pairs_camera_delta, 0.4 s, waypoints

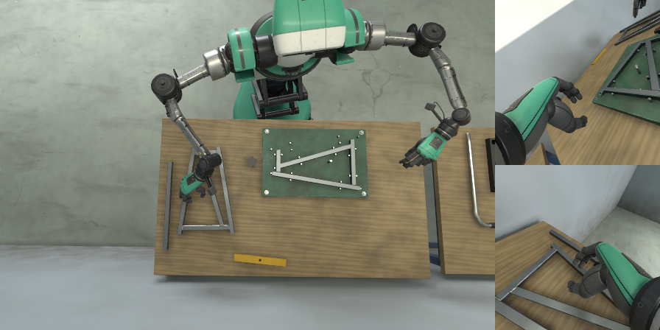R -210 132 1083, 8 53 84, -96 26 -7, 36, tips 15 21 124, 24 72 125, 6 72 125, -10 40 66, -21 39 60. L 622 -26 1044, -27 44 86, 58 -64 51, 36, tips 15 -21 124, 23 -72 126, 6 -73 126, -10 -41 66, -21 -40 59. Base. Camera 1200, 0 -12 -99

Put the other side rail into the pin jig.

R: position x=-135 y=+22 z=+22 rotation rx=+0.4 ry=+1.2 rz=+16.9 grip=+1 thumb thumb_x=+0 thumb_y=-1 thumb_z=+0 index index_x=+0 index_y=+0 index_z=+0 middle middle_x=+0 middle_y=+0 middle_z=+0 ring ring_x=+0 ring_y=+0 ring_z=+0 little little_x=+0 little_y=+0 little_z=+0 | L: position x=+0 y=+0 z=+0 grip=-1 thumb thumb_x=+0 thumb_y=+0 thumb_z=+0 index index_x=+0 index_y=+0 index_z=+0 middle middle_x=+0 middle_y=+0 middle_z=+0 ring ring_x=+0 ring_y=+0 ring_z=+0 little little_x=+0 little_y=+0 little_z=-1 | base forward=+0 left=+0 turn_left=+0.0
